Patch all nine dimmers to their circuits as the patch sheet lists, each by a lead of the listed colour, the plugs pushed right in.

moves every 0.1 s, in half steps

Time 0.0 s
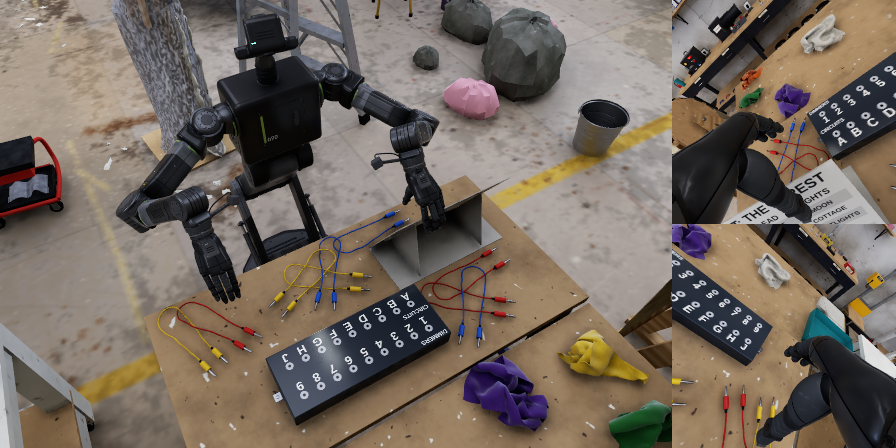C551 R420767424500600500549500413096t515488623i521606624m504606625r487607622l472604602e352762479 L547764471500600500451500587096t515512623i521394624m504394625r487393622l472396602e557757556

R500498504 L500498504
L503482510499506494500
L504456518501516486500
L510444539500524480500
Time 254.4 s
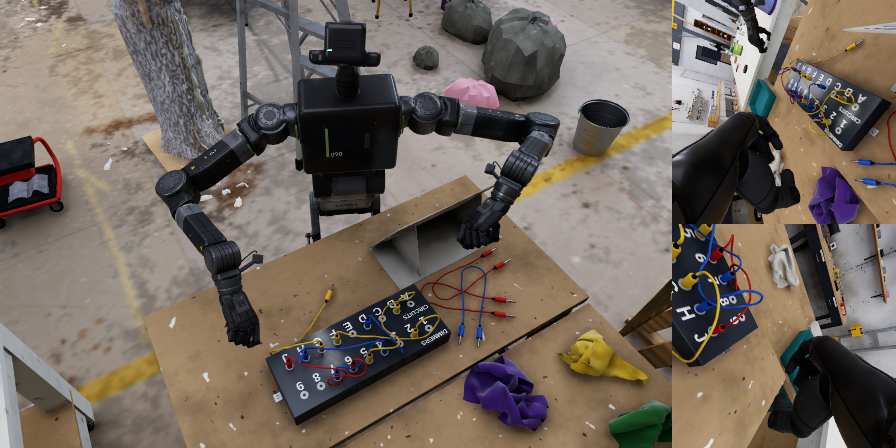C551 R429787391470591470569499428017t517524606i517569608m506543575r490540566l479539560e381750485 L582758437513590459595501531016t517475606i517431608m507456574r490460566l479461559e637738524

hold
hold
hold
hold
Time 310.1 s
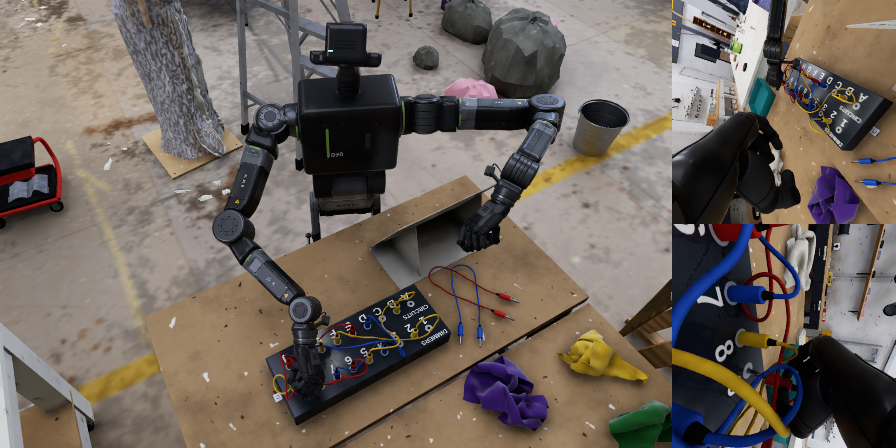C551 R463816366445567449568501427002t517534606i518558608m507544563r490542556l478542551e420766463 L582758436513591460595500532017t517475606i517431607m507457575r490459566l478461560e637724527

R503502506
R505500510
hold
R501500506
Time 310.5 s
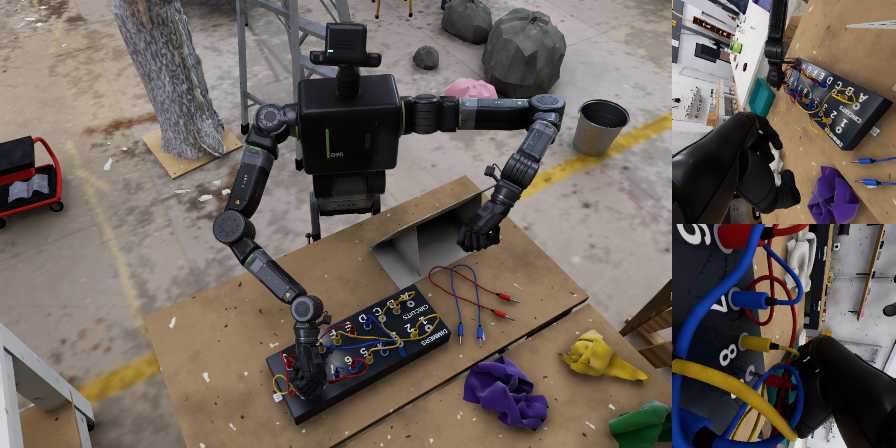C551 R464816367445567449568501427002t517534606i518558608m506544563r490542556l478542551e420766463 L582758436513591460595500532017t517475606i517431607m507457575r490459566l478461560e637724527

hold
hold
hold
R505508508
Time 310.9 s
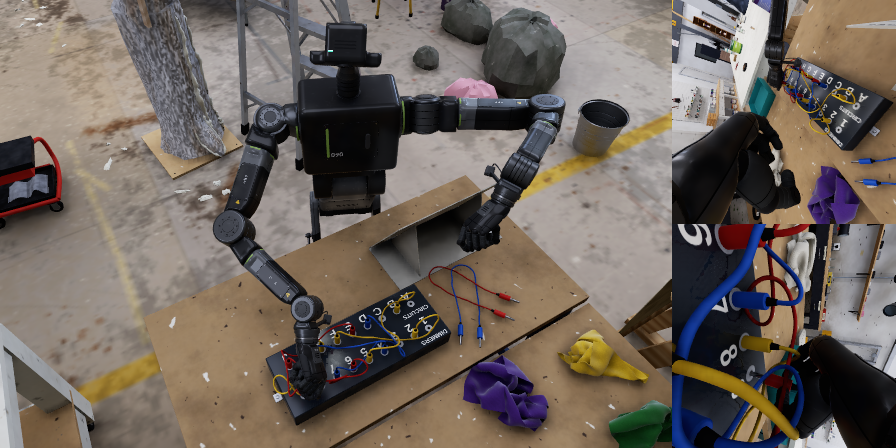C551 R464816367445567449568501427002t517534606i518558608m507544563r490542556l478542551e420766463 L582758436513591460595500532017t517475606i517431607m507457575r490459566l478461560e637724527

R509516513502500498500
R507530513
R501540508502500498500
R497546506
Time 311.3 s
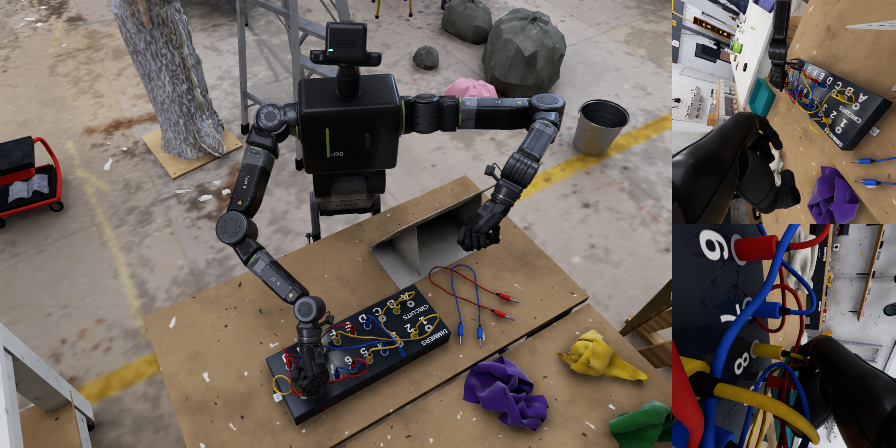C551 R466820368446567449568499427003t515534606i518559608m507544563r490542556l478542551e421768464 L582758436513591460595500532017t517475606i517431607m507457575r490459566l478461560e637724526

R496544504
R496540502
hold
R494526501
hold
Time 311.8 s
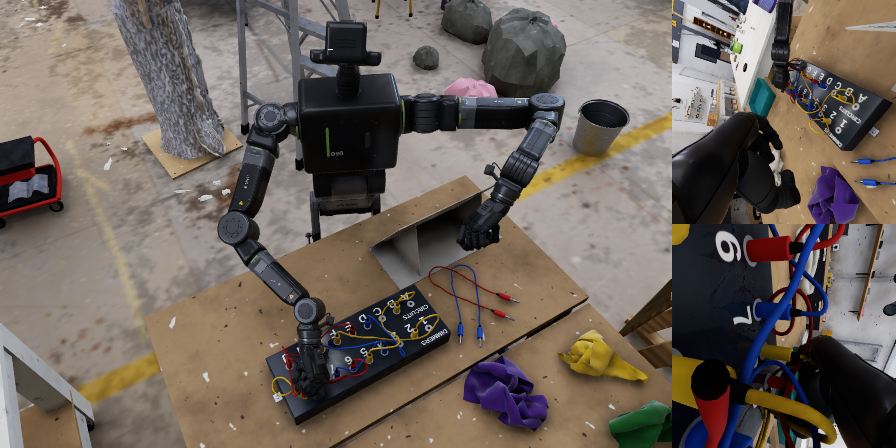C551 R466822369446567449568499427003t515534605i518559608m506544563r490542556l478542551e422770465 L582758437513590460595500532017t517475606i517431607m507457575r490459566l478461560e637724526

hold
R494532501
R494536501
R494536501
hold
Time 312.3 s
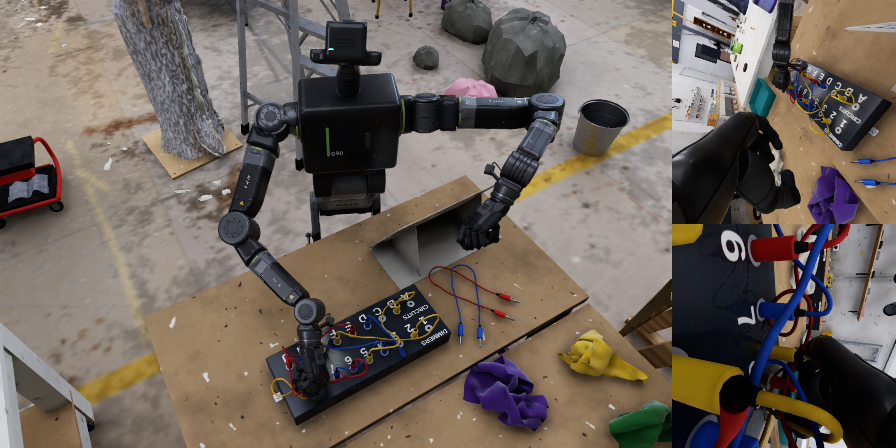C551 R466823369446567449568499427002t514534605i518559608m507544563r490542556l478542551e422770465 L582758437513590459595500532017t517475606i517431607m507457575r490459566l478461560e637724526

hold
hold
hold
R496514500t505515493i504484490r500501501l500500501
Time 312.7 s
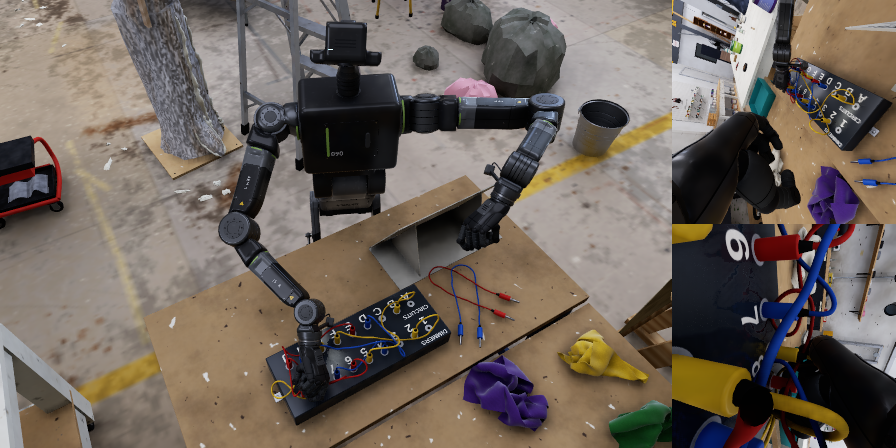C551 R466824369446568449568499427002t514534605i518559608m506544563r490542556l478542551e422771465 L582758436513590460595500532017t517475606i517431607m507457575r490459566l478461560e637724526

R498506500t504506499i502494495m500500504r500498502l500500503
R498500500t503495500i500506498m500499509r500498506l501498506
R500494502t502492502i499510499m500500508r500498509l501498507e496490496 L498502498502500500500
R511472513t502491502i498511501m500500503r500500509 L497516494515496504500
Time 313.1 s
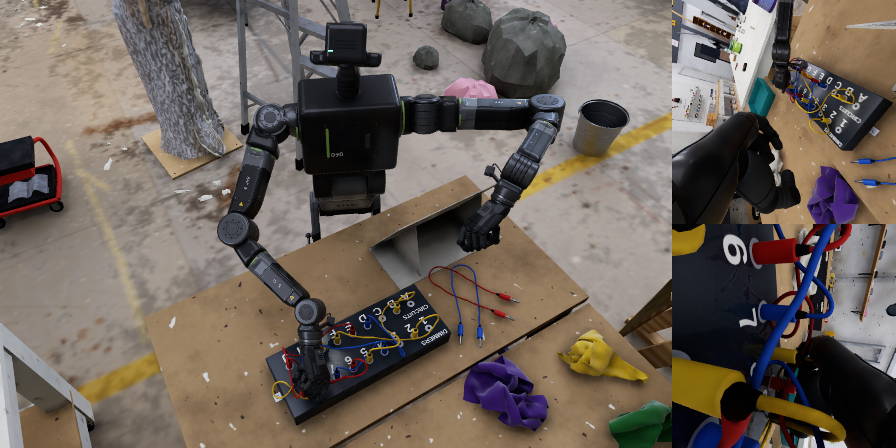C551 R466823369446568450568500427012t516528607i518566607m507544571r490540563l479540558e422770464 L582759436513591461595500532017t517475606i517431607m507457575r490459566l478461560e637724526

R521448524502500498500t501492501i498509501m500500503l501499503 L499534490529492509500
R529426529509498489500m500500503r500501504l500500501 L497544486534486513500
R525414528516494482500t501497499r500500501l500500501 L497548488534482515500
R519406526522490478500t501499499i500500499r500500499 L497546490532478515500
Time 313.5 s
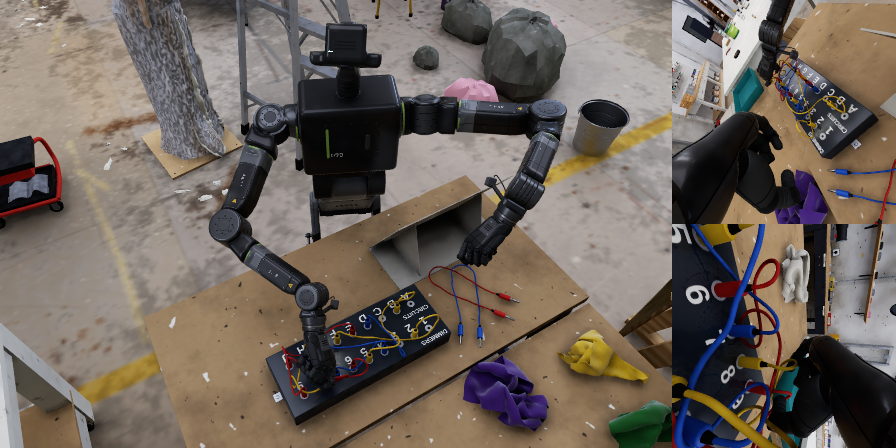C551 R472809374453576454570500429021t517522606i516573608m507544574r490540567l479539560e418765463 L582769433507599484591500542017t517475606i517431607m507457575r490459566l478461560e635723519

R507404529524484477500t500506498i501494498m500500499r500500497l500500499 L499544490528476515500e488496465
R486410536524478479500t500512497i502489496m500500497l500500497 L497542488526474513500
R458422543522474482500t501516495i503485494r500500497l501500497 L497542488524470514500
R439442547519468486500t500496502i500502502m500500502r500500501l500500501 L497540488520468514500
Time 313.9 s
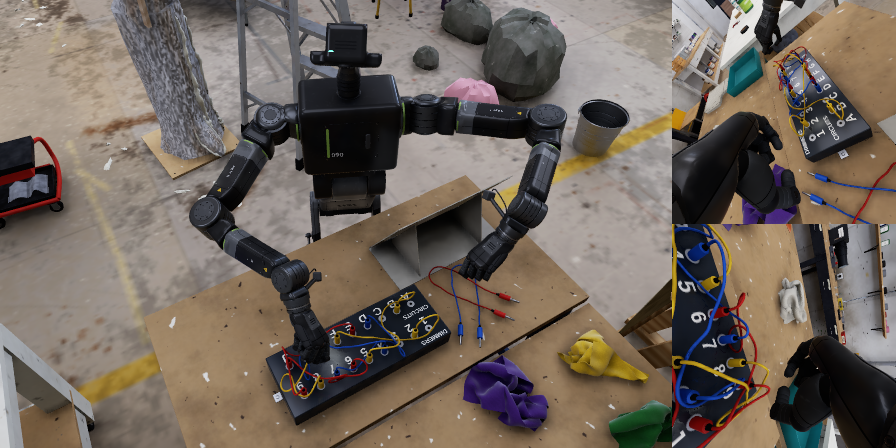C551 R469793382471587461581500441002t518535603i519560603m507544571r490540564l479539557e407755465 L581778431498600503581500559017t517475606i517431607m507457575r490459566l478461560e633723513

R429460548513464491500t499491503m500500502e416464545 L499538490518466514500
R428470546510464495500i498508504m500500502l500500502 L499536490514466515500
R436474541506468495500 L499536492513464513500
R459484527504480498500t500499500 L499534492511464513500
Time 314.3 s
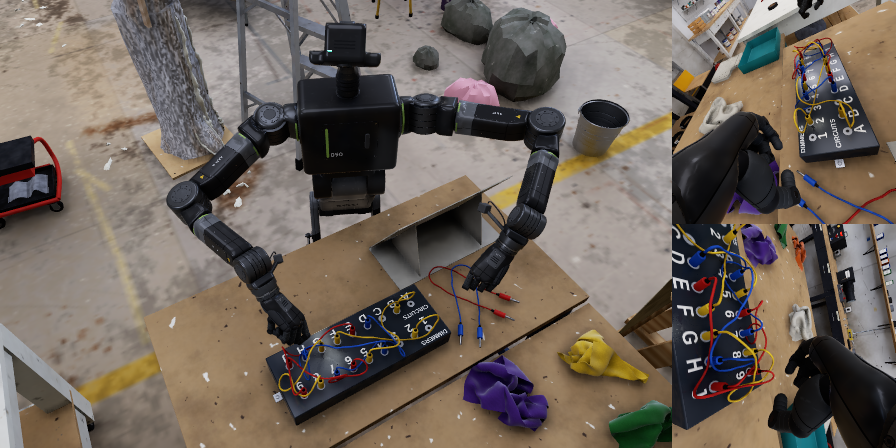C551 R457787390484590460592500461017t517525606i517569608m507544574r490540566l479539559e392749474 L581786430486598512564500577017t517475606i517431607m507457575r490459566l478461560e633725512

L499532494509462513500
L501530494507462513500
L501532494505462512500
L501530494505462512500
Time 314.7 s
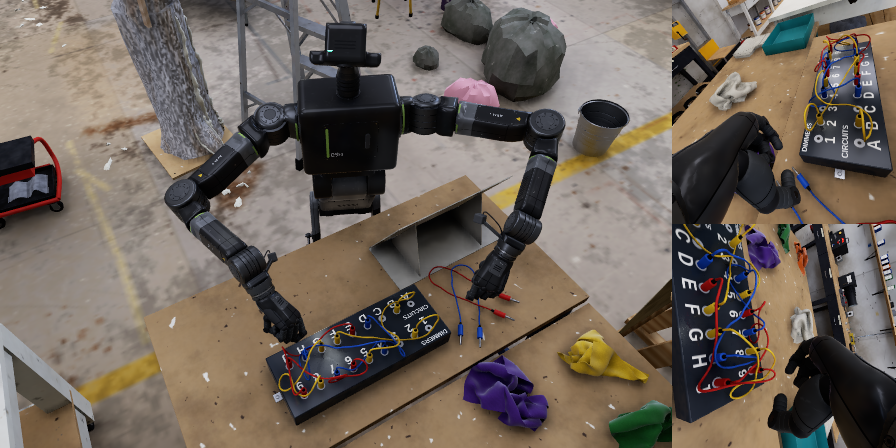C551 R456787391484591461593500463017t517525606i517569608m507544574r490540566l479539559e390749475 L581792428474596512542500591017t517475606i517431607m507457575r490459566l478461560e633727513

L500528496503460510500e500498504
L500526498503460510500e503494508
L498524498501460510500
L498526498501462510500e502510504
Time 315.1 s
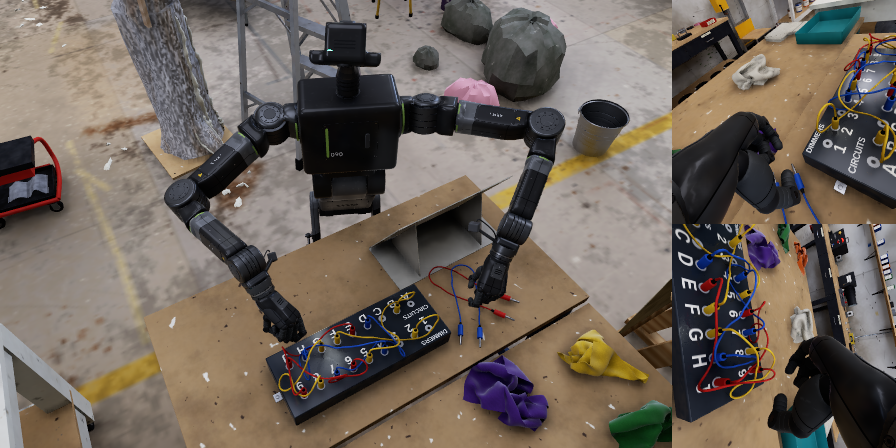C551 R456787391484591461593500462017t517525606i517569608m507544574r490540566l479539559e390749475 L580798427465593505515500599017t517475606i517431607m507457575r490459566l478461560e634727514

L500528498501460508500e502514504
L502526498501460508500
L500522500499460506500
L500522500499460506500
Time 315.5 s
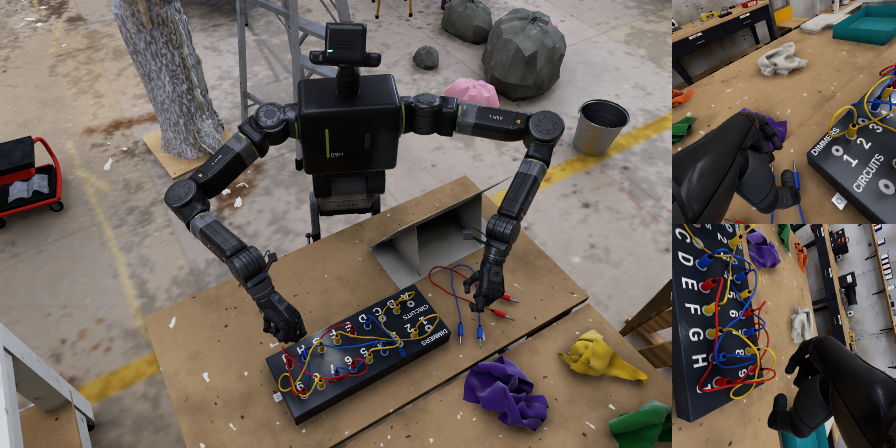C551 R456787391484591461593500462017t517525606i517569608m507544574r490540566l479539559e390749475 L580803426460592495488500599017t517475606i517431607m507457575r490459566l478461560e634729515

L500522500499458506500
L500522500499458506500
L500522500498458504500
L500520500496458504500
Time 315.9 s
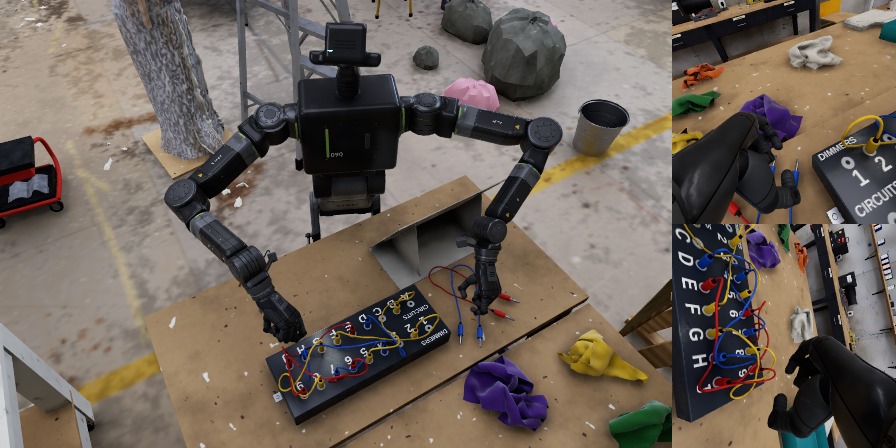C551 R456787391484591461593500462017t517525606i517569608m507544574r490540566l479539559e390749475 L580808425460590483460500592017t517475606i517431607m507457575r490459566l478461560e634735515

L498518500496458504500
L498518500496458504500
L498520500496460504500
L500520502498460502500e487518471
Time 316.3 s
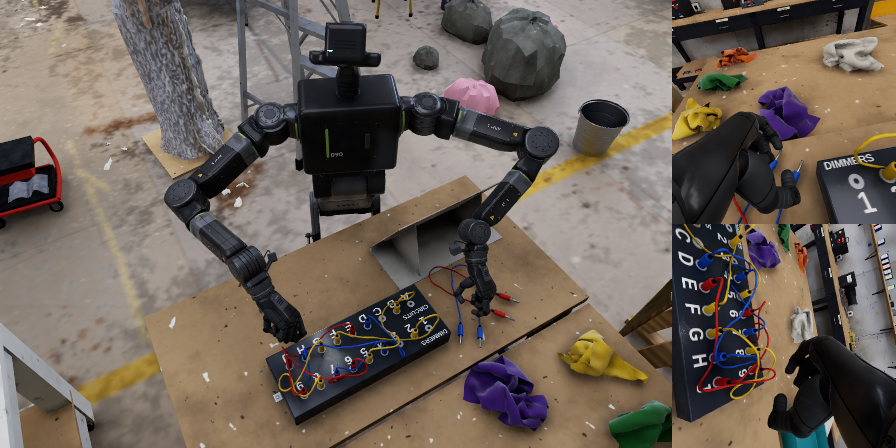C551 R456787391484591461593500462017t517525606i517569608m507544574r490540566l479539559e390749475 L581813424464588470436500577017t517475606i517431607m507457575r490459566l478461560e633740511

L498520502498460502500e482518464
L498518502498458502500e480520462
L498520502498458500500e478524460
L498518502498460500500
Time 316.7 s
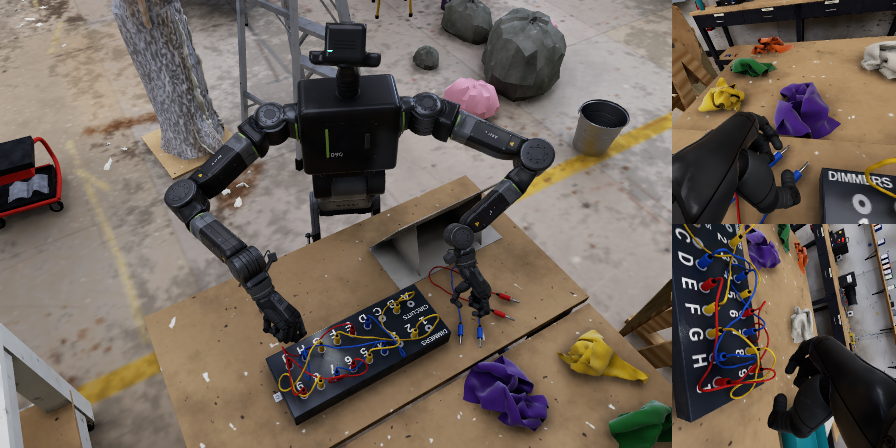C551 R456787391484591461593500462017t517525606i517569608m507544574r490540566l479539559e390749475 L581817424473587459416500555017t517475606i517431607m507457575r490459566l478461560e629744504

L498518502498460500500
L498518502498458500500
L498518502498460500500
L498520504500460500500
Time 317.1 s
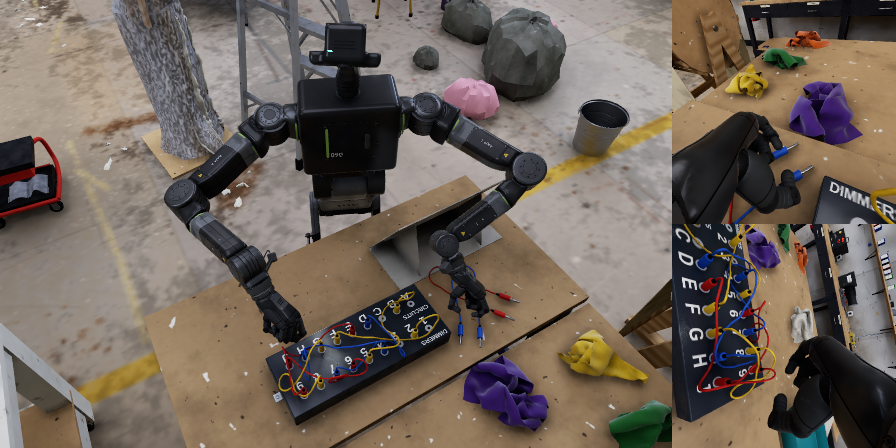C551 R456787391484591461593500462017t517525606i517569608m507544574r490540566l479539559e390749475 L581821424485587452404500529017t517475606i517431607m507457575r490459566l478461560e623750497

L500526502500462500500
L498554502500476500500e468558487
L498578502500490500500e475574509
L500562504e486558516
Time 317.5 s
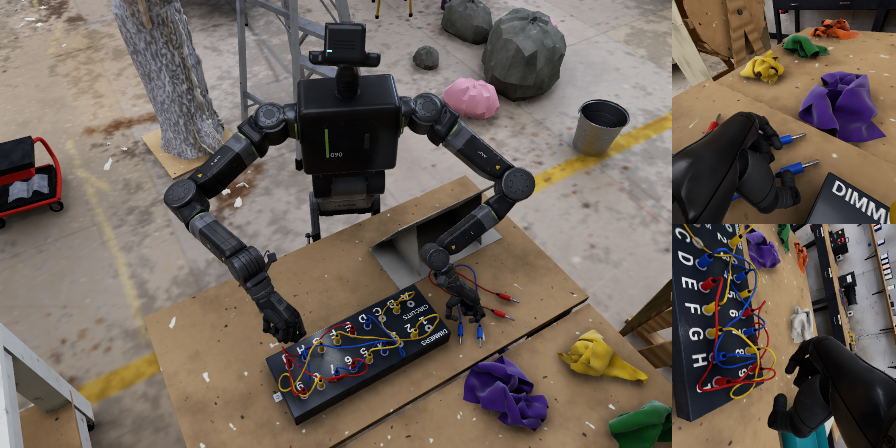C551 R455787391484591461593500462017t517525606i517569608m507544574r490540566l479539559e390749475 L581833424493587451401500514017t517475606i517431607m507457575r490459566l478461560e617760494

hold
hold
hold
L500498502
hold
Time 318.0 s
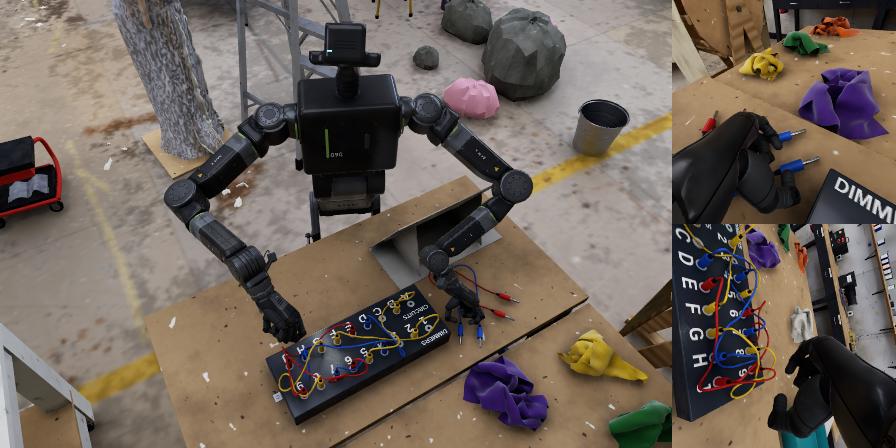C551 R455787391484591461593500462017t517525606i517569608m507544574r490540566l479539559e390749475 L581834424493587451401500515017t517475606i517431607m507457575r490459566l478461560e617763495

hold
R500498504 L502498502
hold
R500500504
L500498502
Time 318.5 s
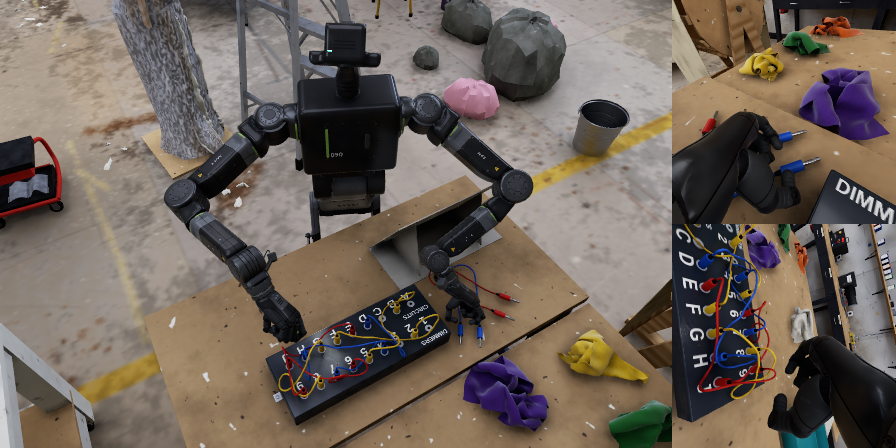C551 R456787391484591461593500462017t517525606i517569608m507544574r490540566l479539559e390749475 L582834424493587451401500515017t517475606i517431607m507457575r490459566l478461560e617763495

hold
hold
L500518500500502500500e494516505
R500496502 L500538498e489532509
L500544500500502500500e487534509
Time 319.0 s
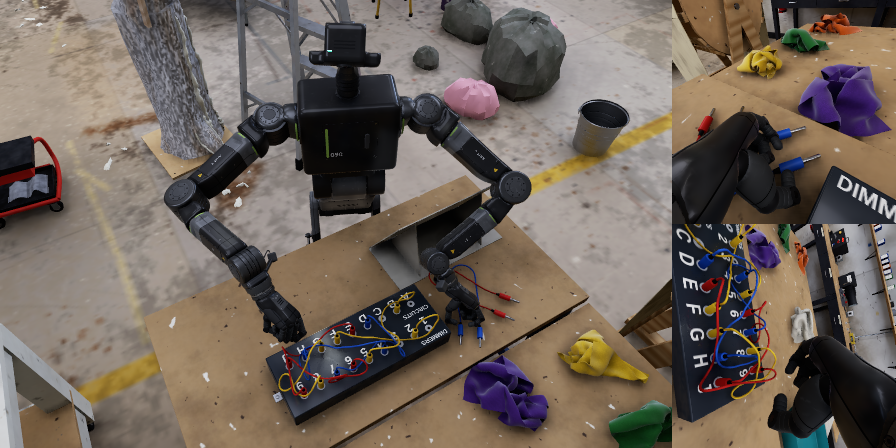C551 R456787391484591461593500462017t517525606i517569608m507544574r490540566l479539559e390749475 L582838423492587451401500516017t517475606i517431607m507457575r490459566l478461560e616766496

L500534500e489528509
L500518502
hold
hold
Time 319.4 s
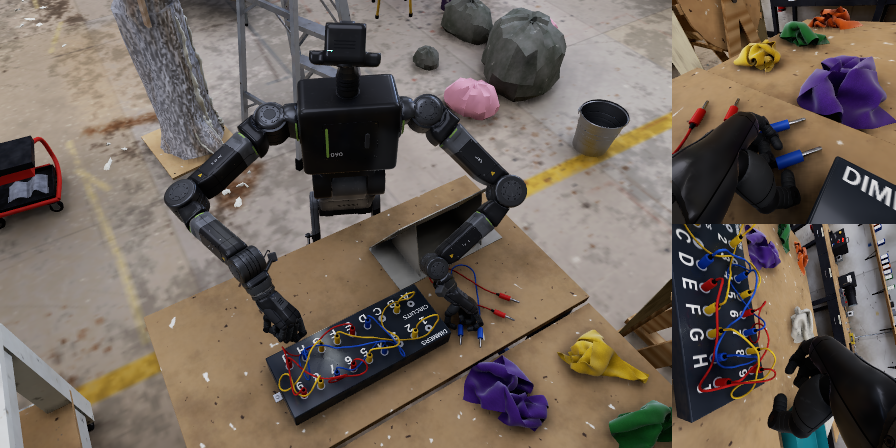C551 R456787391484591461593500462017t517525606i517569608m507544574r490540566l479539559e390749475 L582843423492587451401500516017t517475606i517431607m507457575r490459566l478461560e614770497

hold
Lt500496500i500505500
hold
Li500505500
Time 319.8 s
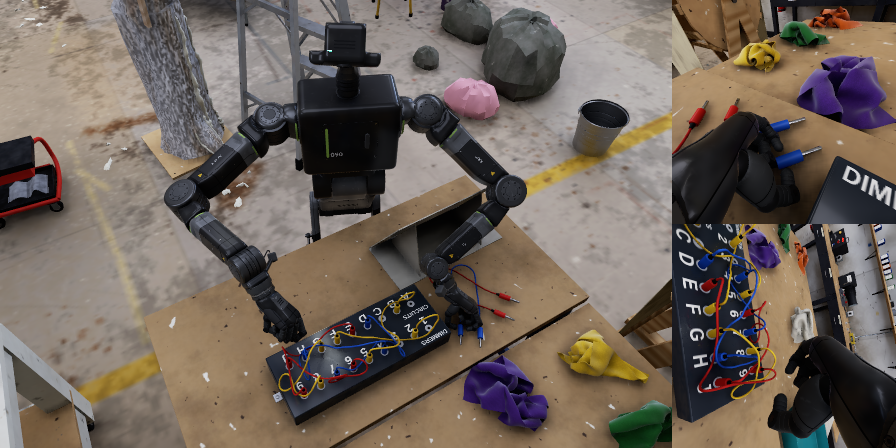C551 R456787391484591461593500462017t517525606i517569608m507544574r490540566l479539559e390749475 L582843423492587451401500516012t517473606i517434608m507457575r490459566l478461560e614770497

Lt500498500i500505500
Lt500498500i500505500
Lt500498500i500505500
Lt500497500i500505500
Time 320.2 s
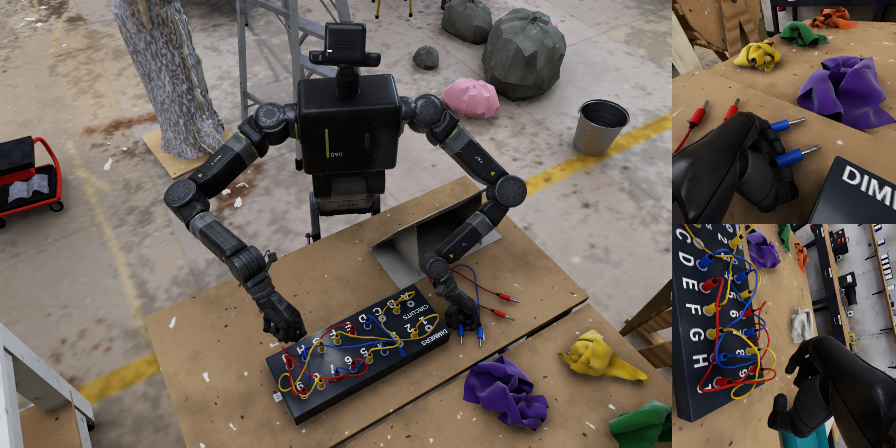C551 R456787391484591461593500462017t517525606i517569608m507544574r490540566l479539559e390749475 L582843423492587451401500516007t517470607i518440608m507457575r490459566l478461560e614770497

Lt500496500i500505500
Lt501498499i501503499m500500499
Lt501491495i502508494m500500497r500500497l501500498
Lt502485491i503514490
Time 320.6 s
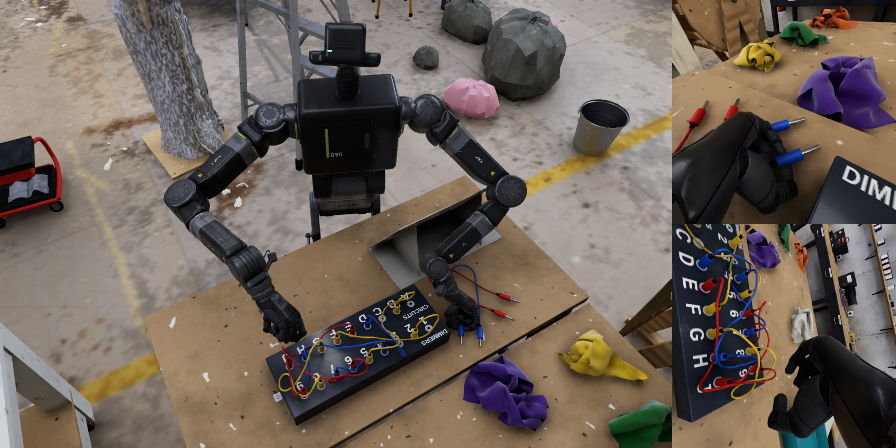C551 R456787391484591461593500462017t517525606i517569608m507544574r490540566l479539559e390749475 L582842423492587451401500516004t518468606i519442608m507457573r490459566l479461559e614770497

Lt502482490i503517489m500500497r500500497l501500497
Li503517490m500500497r500500497
Lt502484492m500500497r500500497l501500497
Lt502486493i503516491m500500497r500500497
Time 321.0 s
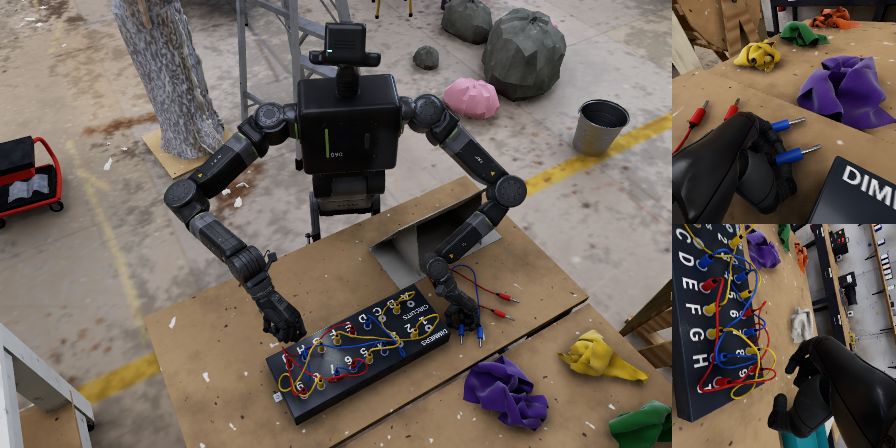C551 R456787391484591461593500462017t517525606i517569608m507544574r490540566l479539559e390749475 L582843423492587451401500516002t518466605i519442608m507457569r490460562l479461556e614770497

Li503515491m500500497r500500497l500500498
Lm500500497l500500498
L498494502m500500497r500499497l500500498
L498472502500504500500
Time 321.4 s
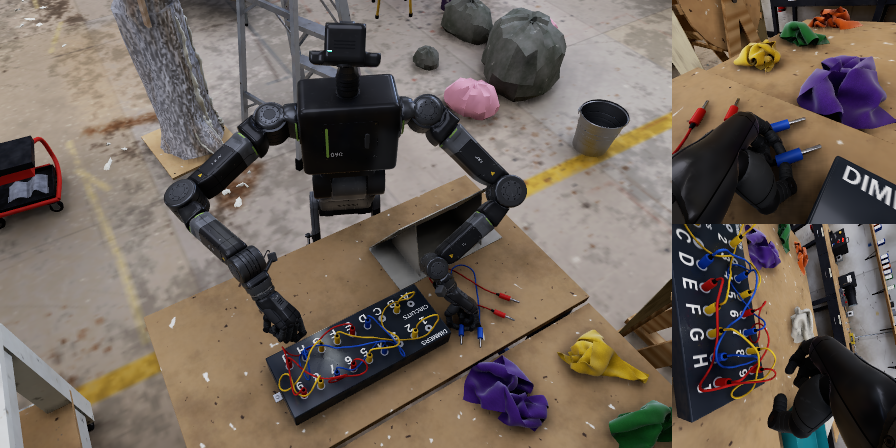C551 R456787391484591461593500462017t517525606i517569608m507544574r490540566l479539559e390749475 L582842423492587451401500516002t518466606i518442608m507457565r490460558l479461553e614770497

L500444502500508498500m500499498l500499498
L502420502502520498500
L500408502504532498500t501486493m500499498r499499499l500499499
L502404502504538496500e547436527
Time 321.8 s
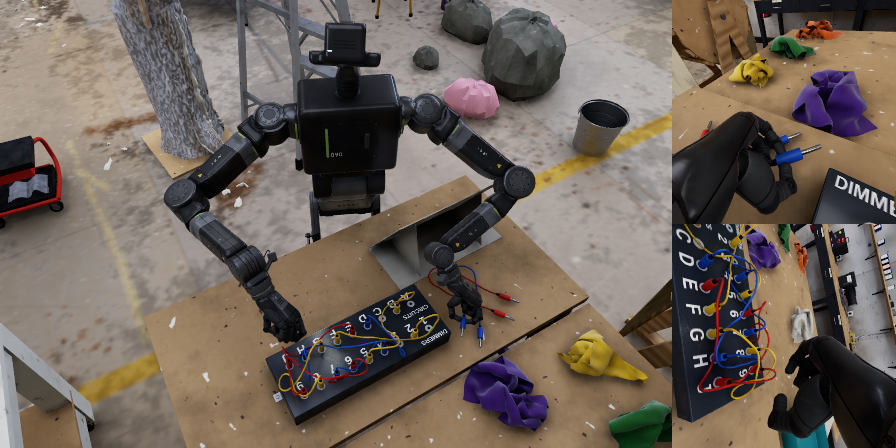C551 R456787391484591461593500463017t517525606i517569608m507544574r490540566l479539559e390749475 L582829423487587453404501529002t518466606i518442608m507455563r490459557l479460551e621762500

L502402502502540496500e545432529
L503398506504540496500t502485492i504517490r500499499l500499500
L503396510504540498500
L505392514504540498500t502484491i504517489
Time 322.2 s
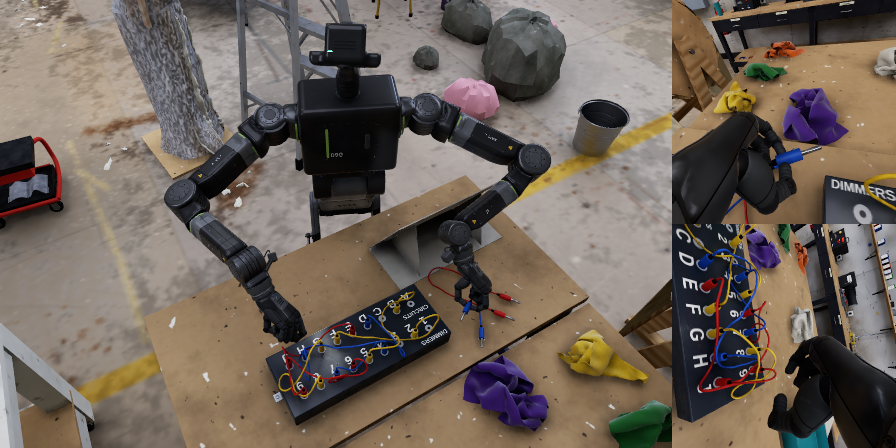C551 R456787391484591461593500462017t517525606i517569608m507544574r490540566l479539559e390749475 L582809424478589460416503554002t517466606i518442608m507455562r490458556l478459551e629749508

L508392519504540496500
L510388523504540496500
L511384527504540496500
L513384531502538498500
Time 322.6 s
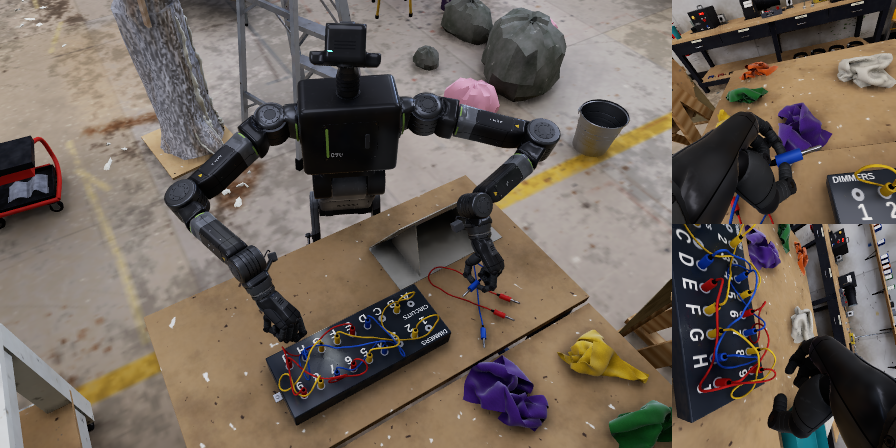C551 R456787391484591461593500462017t517525606i517569608m507544574r490540566l479539559e390749475 L583787429471591470434503575002t517466606i518442608m507455562r490457556l478458551e635738520

L514384535502538498500
L516386537504536498500
L516386537504534496500
L516386537504532496500
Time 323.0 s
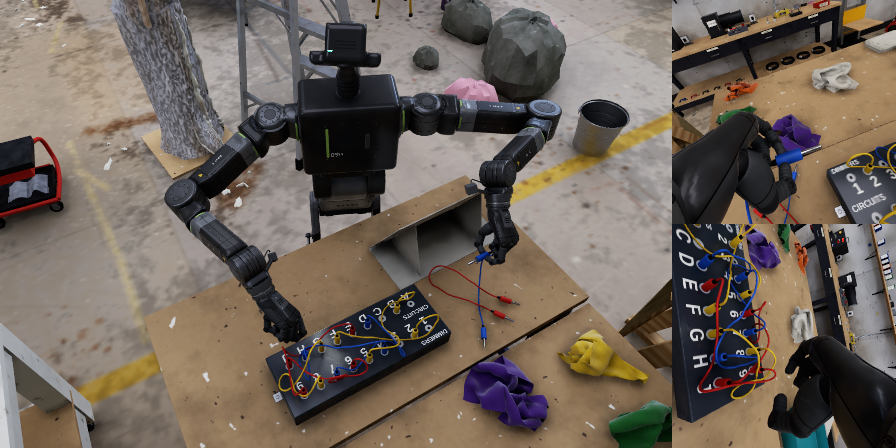C551 R456787391484591461593500462017t517525606i517569608m507544574r490540566l479539559e390749475 L587764436466592479454503589002t517466606i518442608m507455562r490457556l478458551e638732532

L514388537504530498500
L514386535504528498500
L513384531502526498500
L511386527502526498500e496482482
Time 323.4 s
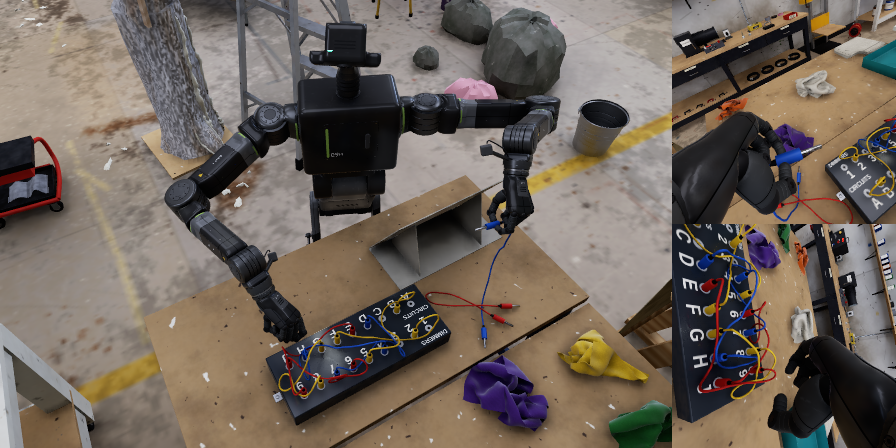C551 R456787391484591461593500462017t517525606i517569608m507544574r490540566l479539559e390749475 L590741443465593487473503596002t517466606i518442608m507455562r490457556l478458551e638729535

L509382525504524498500e494476466
L506382521504522498500e493472454
L506384519502520498500e488468443
L504386516502518498500e486464443
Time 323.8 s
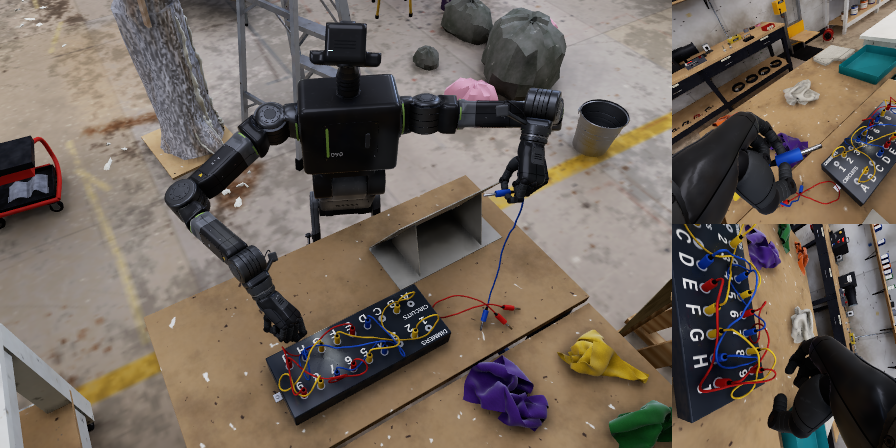C551 R456787391484591461593500462017t517525606i517569608m507544574r490540566l479539559e390749475 L592718448465593494488501599002t517466606i518442608m507455562r490457556l478458551e637724527

L503392512502514498500e482458442
L501400510502512498500e478452444
L501412508502510498500
L499422508502508498500
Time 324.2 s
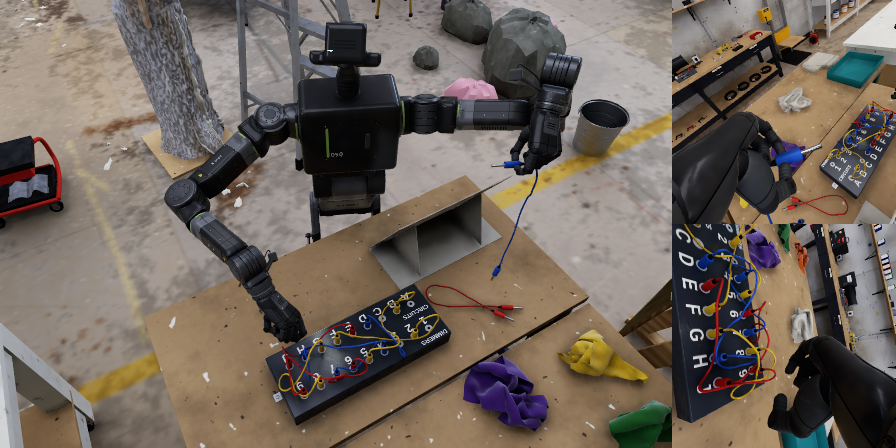C551 R456787391484591461593500462017t517525606i517569608m507544574r490540566l479539559e390749475 L593698450465594499497500600002t517466606i518442608m507455562r490457556l478458551e633715516

L499432508500506498500
L499442508500506500500
L501452506
L501470506500502500500
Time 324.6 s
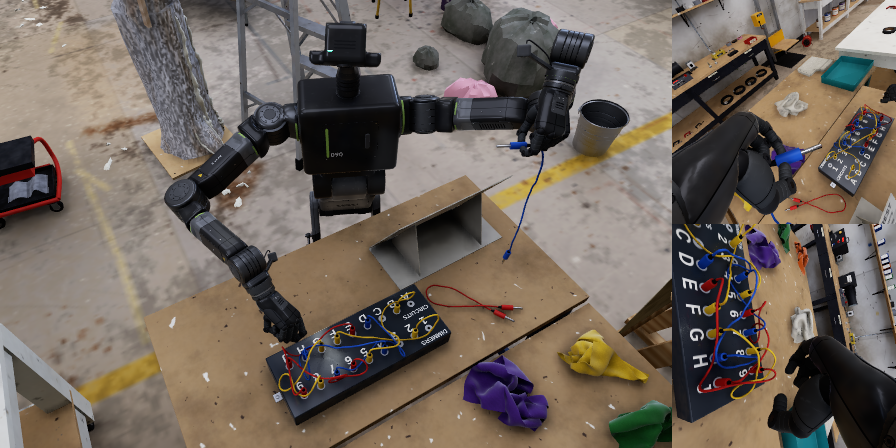C551 R456787391484591461593500462017t517525606i517569608m507544574r490540566l479539559e390749475 L593686451465594501502500600002t517466606i518442608m507455562r490457556l478458551e629708510

hold
hold
hold
L498498502
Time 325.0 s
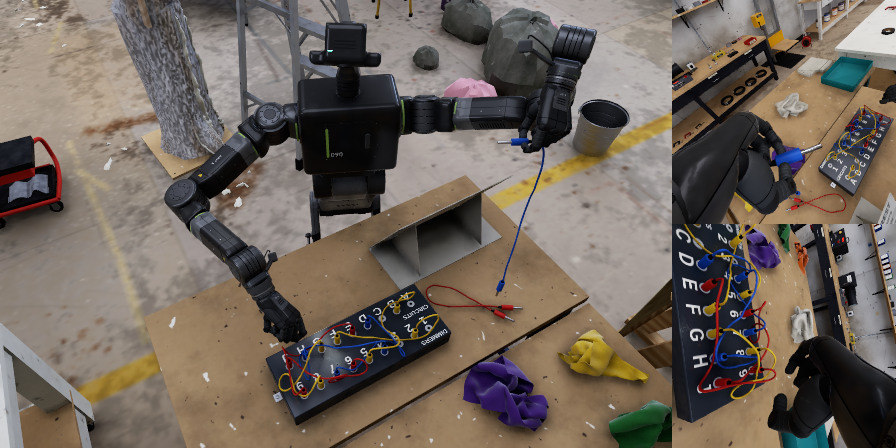C551 R456787391484591461593500462017t517525606i517569608m507544574r490540566l479539559e390749475 L593685451466594501502500600002t517466606i518442608m507455562r490457556l478458551e628707509

hold
L494498503
hold
L496496502
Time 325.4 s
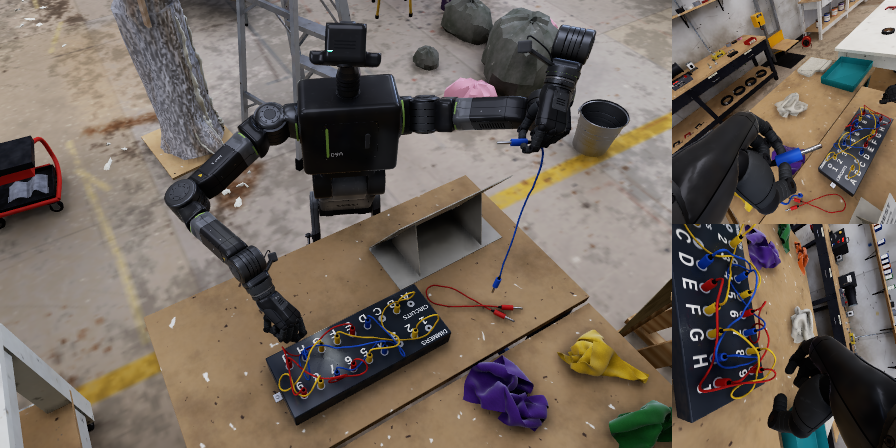C551 R456787391484591461593500462017t517525606i517569608m507544574r490540566l479539559e390749475 L593685451466594501502500600002t517466606i518442608m507455562r490457556l478458551e628707509

hold
hold
hold
hold
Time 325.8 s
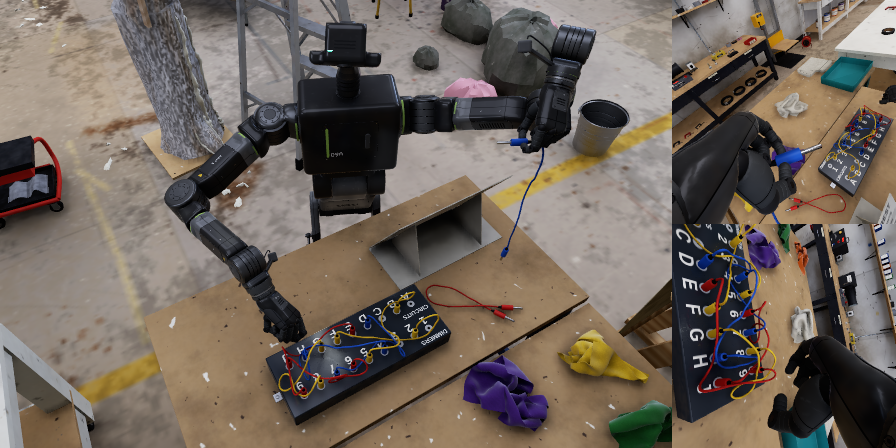C551 R456787391484591461593500462017t517525606i517569608m507544574r490540566l479539559e390749475 L593685451466594501502500600002t517466606i518442608m507455562r490457556l478458551e628707509

hold
hold
hold
hold
